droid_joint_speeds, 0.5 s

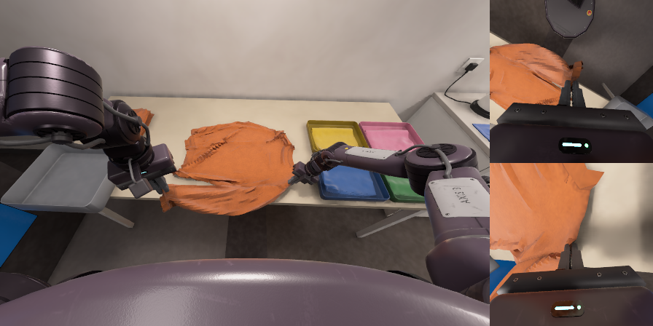R joints 71 35 -123 58 -27 31 -36, 533 -224 45, 2 47 -88, -30 -84 -45, 2. L joints 139 57 -121 140 -78 25 14, 324 205 399, -1 0 -100, -42 91 0, 3. Torso joints 890. Base. Head 0 55. Camera 125 -1 792, 57 0 -82, 0 -100 0

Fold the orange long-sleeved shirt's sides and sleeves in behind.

[-0.02, -0.07, 0.01, -0.11, 0.00, 0.04, 0.01, 1.00, 0.00, 0.00, 0.00, 0.00, 0.00, 0.00, 0.00, 1.00, 0.000, -0.025, -0.014, 0.005, 0.00, 0.00]
